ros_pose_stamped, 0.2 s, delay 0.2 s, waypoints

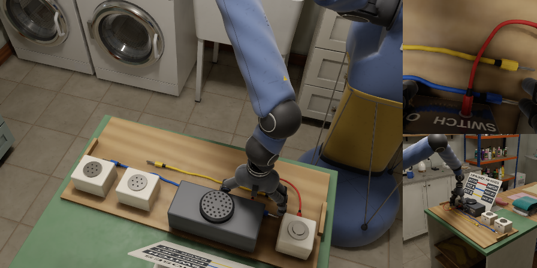R 699 -370 899, -8 0 -100, -14 99 1, 142, tips 0 -83 176, 15 81 178, -15 81 178. Base. Camera 1268 -310 1858, -60 -23 -77, -36 93 1
pose: {position: {x: 0.6985, y: -0.3704, z: 0.8989}, orientation: {x: 0.071, y: -0.997, z: -0.002, w: 0.042}}
gripper: {position: 0.1416}
thumb: {thumb_x: 0.0000, thumb_y: -0.0832, thumb_z: 0.1762}
index: {index_x: 0.0152, index_y: 0.0809, index_z: 0.1784}
middle: {middle_x: -0.0152, middle_y: 0.0810, middle_z: 0.1778}
base: {forward: 0.0000, left: 0.0000, turn_left: 0.000}

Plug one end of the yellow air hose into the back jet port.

pose: {position: {x: 0.6857, y: -0.3806, z: 0.9356}, orientation: {x: 0.071, y: -0.997, z: -0.001, w: 0.035}}
gripper: {position: 0.1422}
thumb: {thumb_x: 0.0000, thumb_y: -0.0829, thumb_z: 0.1771}
index: {index_x: 0.0152, index_y: 0.0813, index_z: 0.1782}
middle: {middle_x: -0.0152, middle_y: 0.0818, middle_z: 0.1777}
base: {forward: 0.0000, left: 0.0007, turn_left: 0.000}
